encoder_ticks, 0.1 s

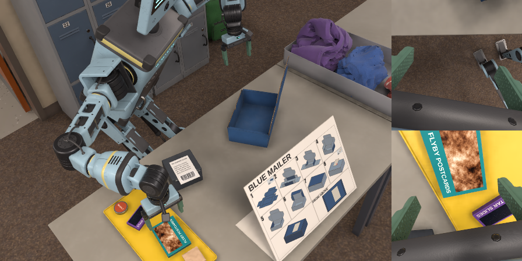R joints 133 86 -103 88 -88 90 -142, 432 -595 96, 0 2 -100, -58 -81 -1, 105. L joints 151 55 -109 130 -77 78 -147, 411 213 171, 11 -8 -99, -62 -78 0, 110. Torso joints 366. Base. Camera 881 -1135 1188, -33 61 -72, 92 39 -9
3560,3025,878,3053,1046,3074,432,105,3762,2678,809,3522,1171,2935,371,110,366,0,0,2048

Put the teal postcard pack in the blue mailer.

3502,2999,858,2993,1055,2998,394,102,3762,2678,809,3523,1171,2935,372,110,366,0,0,2048
